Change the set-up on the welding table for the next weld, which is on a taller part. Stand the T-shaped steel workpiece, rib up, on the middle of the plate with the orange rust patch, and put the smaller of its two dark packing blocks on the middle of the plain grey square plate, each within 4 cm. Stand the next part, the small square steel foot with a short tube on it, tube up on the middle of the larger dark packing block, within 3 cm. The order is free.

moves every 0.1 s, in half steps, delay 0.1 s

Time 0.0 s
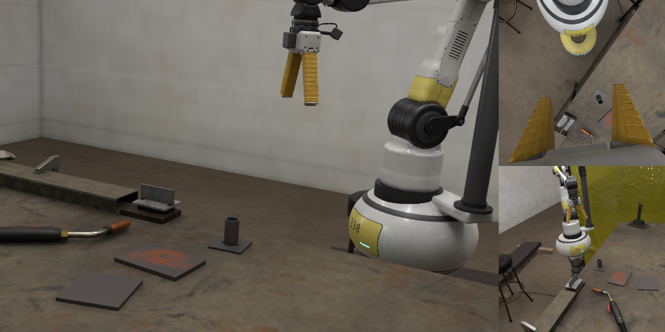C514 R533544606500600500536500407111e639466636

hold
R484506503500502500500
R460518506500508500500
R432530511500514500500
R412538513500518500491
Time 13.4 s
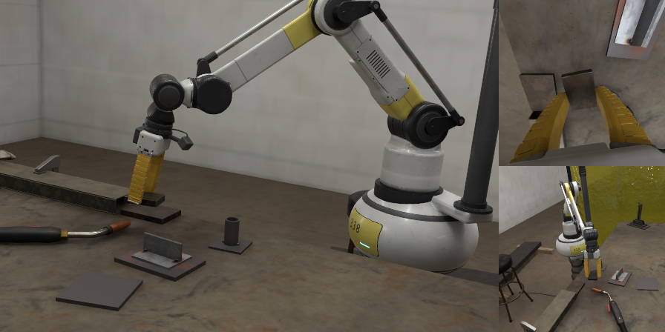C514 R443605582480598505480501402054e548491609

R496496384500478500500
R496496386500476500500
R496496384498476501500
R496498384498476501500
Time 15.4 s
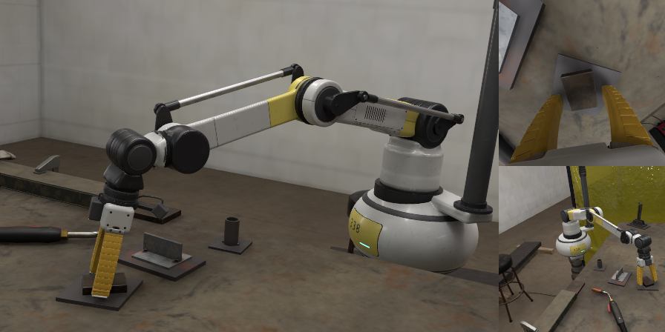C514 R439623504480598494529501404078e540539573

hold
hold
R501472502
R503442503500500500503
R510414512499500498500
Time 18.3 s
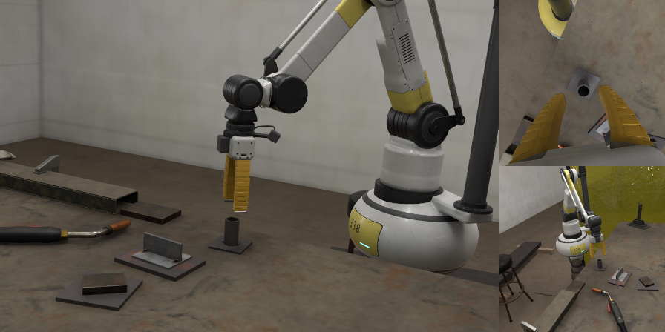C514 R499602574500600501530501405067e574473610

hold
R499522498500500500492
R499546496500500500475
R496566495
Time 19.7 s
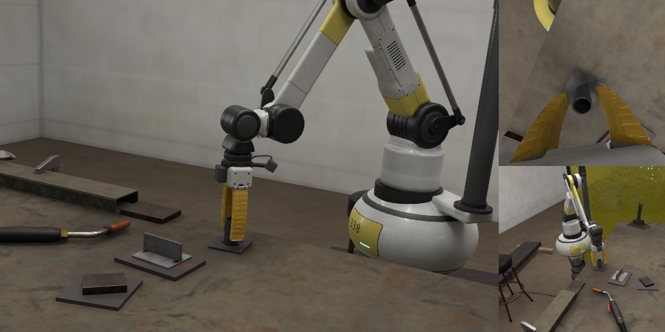C514 R499619574499600500530501405056e563481604

hold
R500500500500500500462
hold
hold
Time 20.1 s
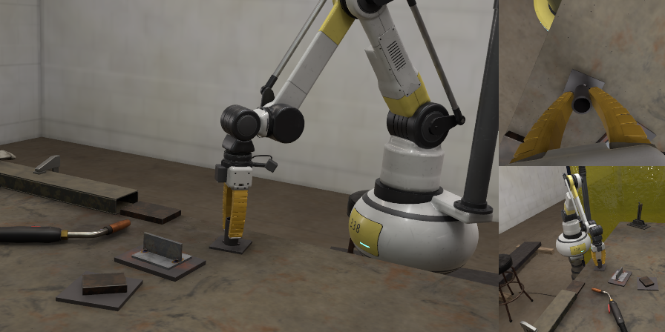C514 R499619574499600500530501404029e563481604

R500498500
R500480500
R500460500
R500440500
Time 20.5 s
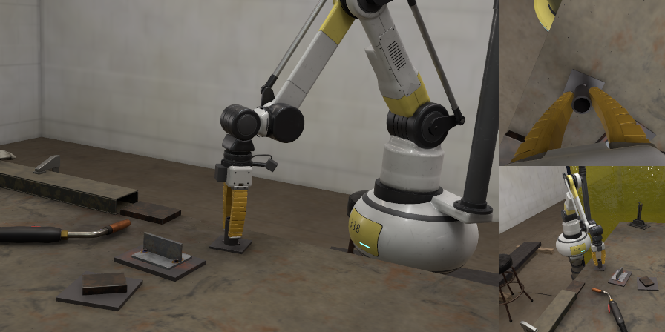C514 R499618574500600501530501405028e563480605

R500434500
R500456500
R502482499
hold
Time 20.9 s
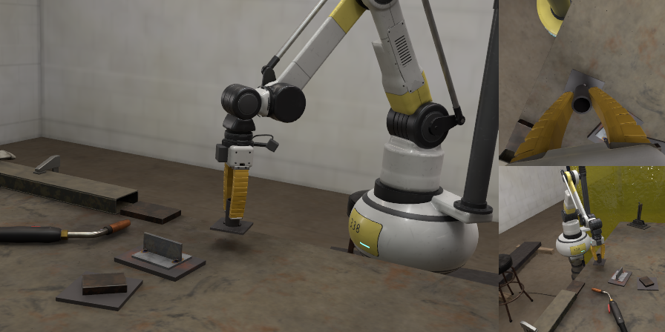C514 R499607574500600500530501405028e571475608

R500498500
R499494503
R486482510
R474468523
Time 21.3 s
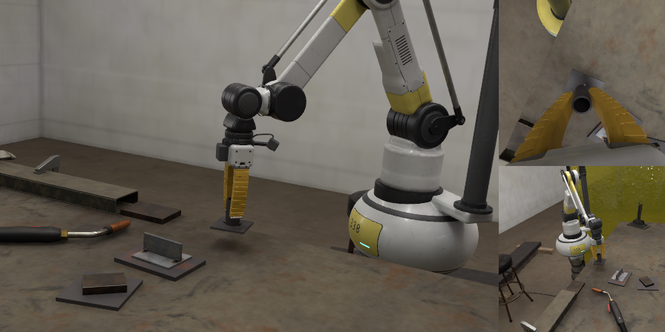C514 R499606574500600500530501405028e571475608

R450468543500502500500
R430476559500504500500
R418488565500504500500
R416494568500504500500
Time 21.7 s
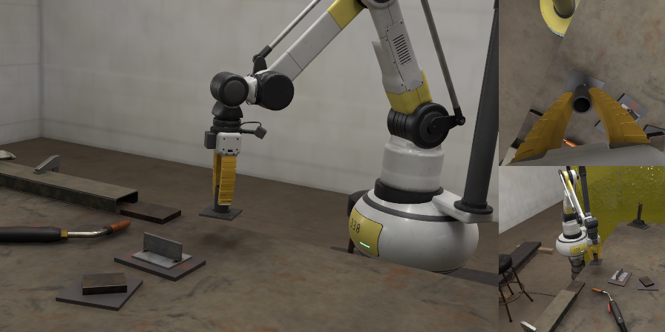C514 R490601581500600500529500404028e569475612

R418498567501504502500
R419498569501504502500
R418498567503504501500
R420496565503504501500
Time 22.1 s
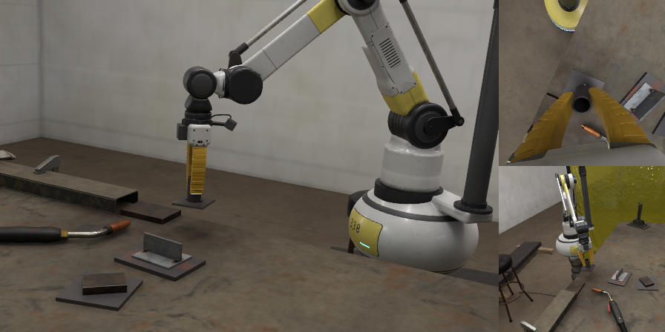C514 R472601595501600500526499403028e560479616

R420500565501504502500
R420508565501504502500
R423522562501504502500
R429538555
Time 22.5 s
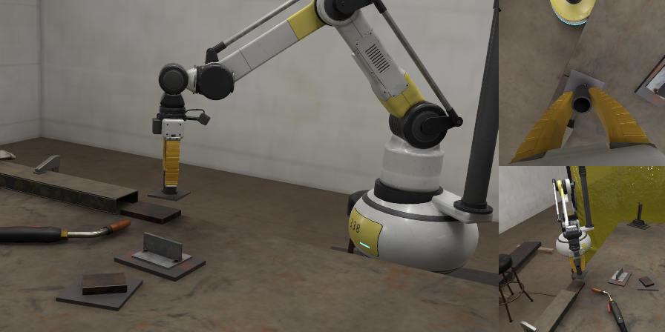C514 R455601609501600500523500403028e550487621

R455550537
R479552519
R495542504
R500528500501500502531
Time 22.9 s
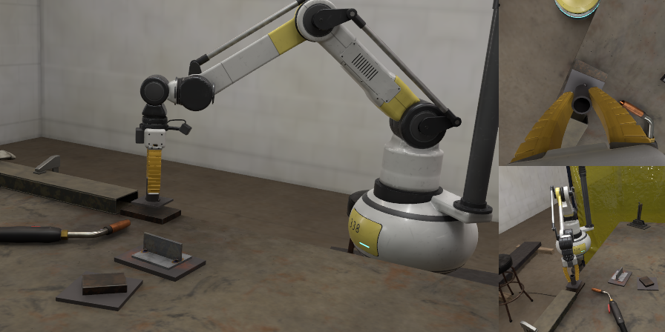C514 R445611617501600500522500402028e541497624

R502514499
hold
hold
hold
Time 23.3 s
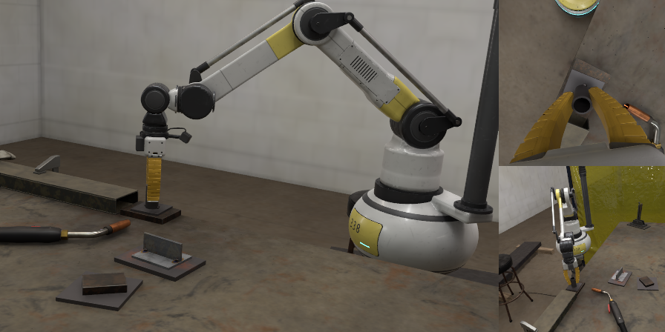C514 R445615617500600500522500402031e539498624

hold
hold
hold
R499476498500500500511
R499448498500500500522
